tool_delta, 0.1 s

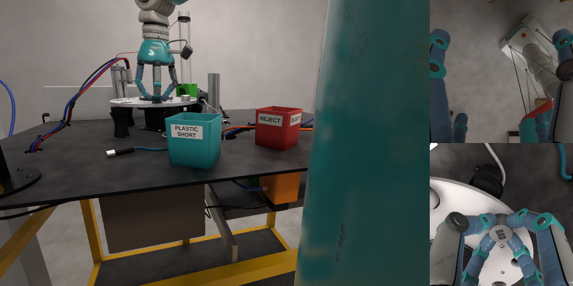R -146 41 526, -8 100 4, -95 -6 -31, 20, tips 0 -17 122, 16 0 122, 0 16 122, -17 0 122. L -293 -100 83, 0 100 0, 50 0 87, 126, tips 0 73 123, 73 0 123, 0 -73 123, -73 0 123. Camera 148, 0 30 95, 100 0 0

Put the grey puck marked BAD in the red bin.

R500500497500500500485t500510495i488500494m500486493r511500494 L500500500
